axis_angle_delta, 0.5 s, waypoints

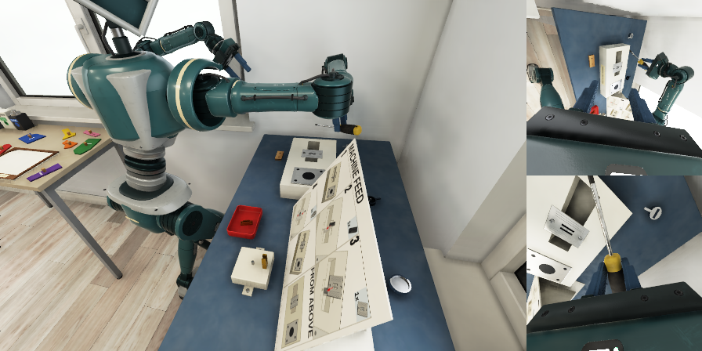R 396 -518 159, -8 -21 -97, 91 -41 2, 27. L 394 -128 317, 0 -71 -70, 0 -70 71, 55. Base. Camera -429 -649 577, 68 39 -62, 45 -89 -7

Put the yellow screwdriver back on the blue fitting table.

right position: 0.2 -11.4 -3.6; rotation: 0.10 -0.12 -0.99 55.3; gripper: 0.0
left position: 0.0 0.0 0.0
base: 0.0 0.0 0.0
